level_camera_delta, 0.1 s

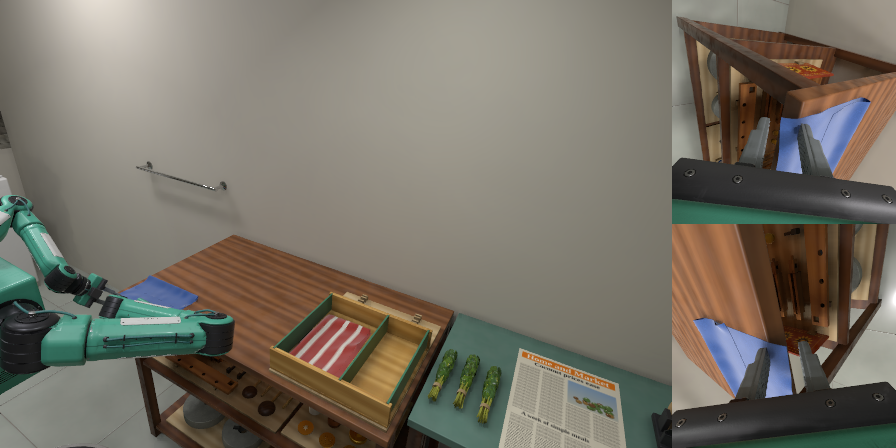R -594 912 1103, 21 74 64, -38 66 -65, 33. L -803 912 1225, 45 74 49, 38 -66 65, 32. Base. Camera 912, 2 41 91, 100 -5 0

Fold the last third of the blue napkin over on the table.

R502497503500500500495 L503496504500500500495 B500500500
